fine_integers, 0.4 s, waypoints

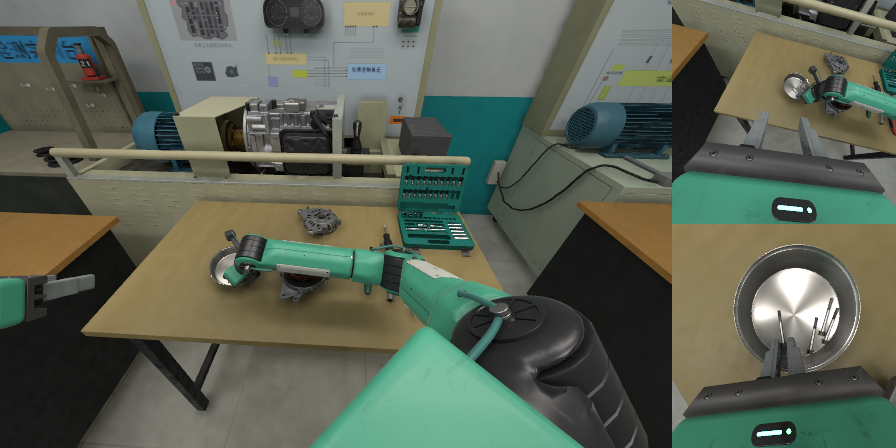R 711 -186 27, 52 12 -85, 25 -97 1, 10. L 550 73 363, 59 -50 -64, -65 -76 0, 44. Camera 118 -57 654, 59 -53 -61, -67 -75 0
71091,-18557,2651,-29395,-3735,-8533,1030,54956,7341,36313,24468,-8992,11556,4442

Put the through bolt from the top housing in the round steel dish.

71165,-18492,2834,-29424,-3695,-8395,834,55082,7306,36267,24480,-9002,11545,4442
